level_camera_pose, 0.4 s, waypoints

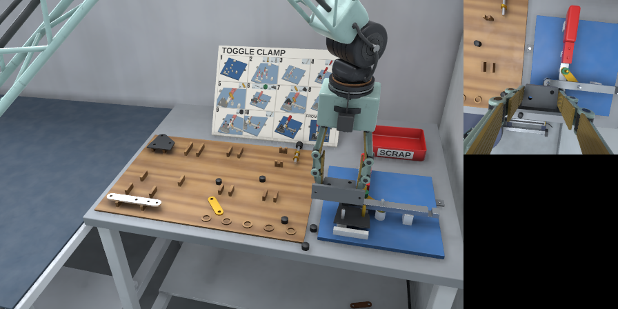R 219 622 802, -1 100 1, 95 1 -31, 77. Base. Camera 744, -3 55 83, 100 6 0
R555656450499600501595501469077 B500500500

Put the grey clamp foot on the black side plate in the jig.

R562659442500600500595500469068
